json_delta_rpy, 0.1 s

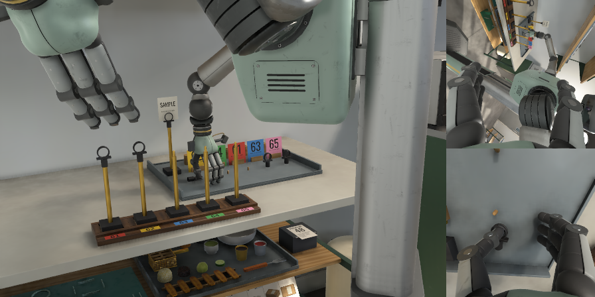R 445 -526 27, -3 1 -100, -84 53 3, 59, tips 0 -39 145, 23 37 146, 0 37 147, -23 37 146. L 207 366 495, 11 -87 -47, 24 -44 87, 126, tips 0 76 145, 23 -74 147, 0 -74 147, -23 -74 147. Base. Camera -89 827 527, 32 -91 -27, -95 -32 -3

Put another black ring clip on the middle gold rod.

{"right": {"position": {"x": -0.1, "y": 0.8, "z": 3.5}}}
